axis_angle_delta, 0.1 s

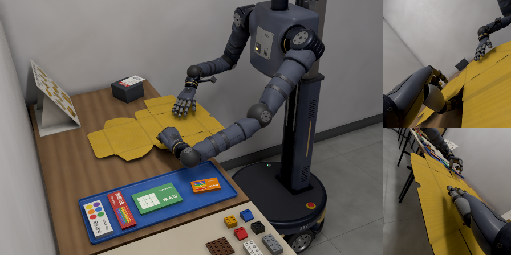R 436 -117 777, 21 24 -95, 63 71 32, 29, tips 56 104 74, 27 144 97, 4 153 102, -18 145 97, -39 120 89. L 636 130 841, 13 -74 -66, 0 67 -74, 32, tips 15 -14 124, 15 -79 125, 6 -44 74, -10 -41 66, -22 -39 59. Base. Camera 1060 1442 1733, -32 -79 -52, -91 40 -5

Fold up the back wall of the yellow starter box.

right position: 2.2 -0.6 -1.2; rotation: 0.64 -0.66 0.39 1.4; gripper: 2.9; thumb: 0.0 0.0 0.0; index: 0.0 0.1 -0.1; middle: 0.0 0.0 0.0; ring: 0.0 -0.1 0.1; little: 0.0 0.2 -0.3
left position: 0.0 0.0 0.0; gripper: 3.2; thumb: 0.0 0.0 0.0; index: 0.0 0.0 0.0; middle: 0.0 0.0 0.0; ring: 0.0 0.0 0.0; little: 0.0 0.0 0.0
base: 0.0 0.0 0.0
